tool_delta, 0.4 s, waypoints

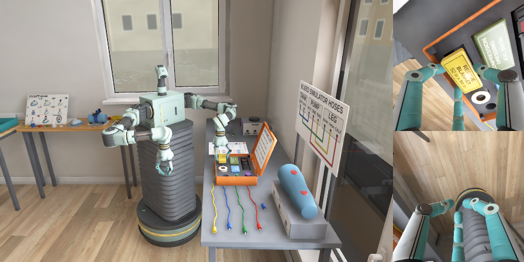R -196 745 1320, 0 100 0, -68 0 73, 21, tips 0 -18 147, 16 9 147, -16 10 147. L 127 751 1502, 0 100 0, 100 0 -5, 57, tips 0 40 146, 31 -18 146, -30 -17 146. Base. Camera 828, -1 35 93, 100 3 0

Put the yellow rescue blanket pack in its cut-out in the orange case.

R500500500500500500501t500500500i500500500m500500500 L500502512500500501485t500491498i498507499m501506499 B500500500
